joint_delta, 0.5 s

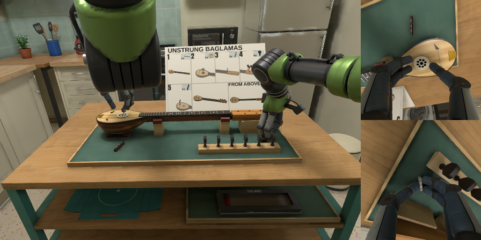R joints -22 14 70 -32 -74 -103, 540 -78 910, -8 9 -99, -66 74 12, 4, tips 0 -11 145, 12 10 146, -12 10 146. L joints 14 20 77 -33 -74 -122, 599 410 1005, 0 0 -100, 35 94 0, 34, tips 0 26 145, 12 -25 146, -12 -25 147. Torso joints 828. Base. Camera -102 162 1289, 90 6 -44, 4 -100 -5

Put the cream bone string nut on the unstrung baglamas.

R501501497500502501512t500492502i500504501m500504501 L500501499500500500499t500500500i500500500m500500500 B500500500
